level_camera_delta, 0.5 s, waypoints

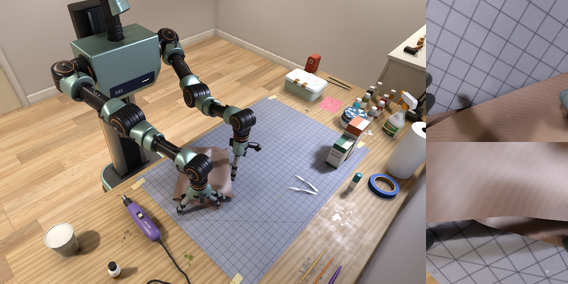R -21 902 574, -1 100 1, 96 1 28, 126, tips 0 -71 145, 12 103 128, -12 72 145. L 135 856 754, 2 100 -2, -32 -2 -95, 124, tips 0 71 145, 12 -70 146, -12 -70 147. Camera 916, 3 70 72, 100 -4 0

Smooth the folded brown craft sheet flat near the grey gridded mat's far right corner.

R497506503500499502500t500500500i500500499m500497501 L501515495506504502501t500500500i500500500m500500500
